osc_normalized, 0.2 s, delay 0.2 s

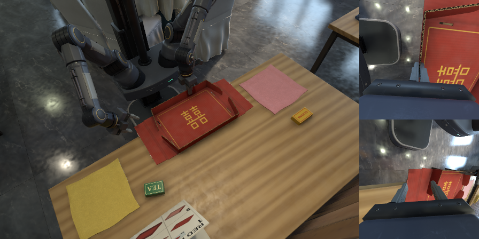R 420 -291 856, -7 55 -84, -22 81 55, 61. L 391 53 815, 12 -1 -99, 99 -4 12, 2. Base. Camera 1035 -358 1706, -49 25 -83, 56 83 -8

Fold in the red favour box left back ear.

[-0.026, -0.039, -0.017, 0.058, 0.034, -0.122, -0.22, -0.034, -0.004, -0.001, -0.007, -0.001, 0.019, 0.94, 0.000, 0.000, 0.000]
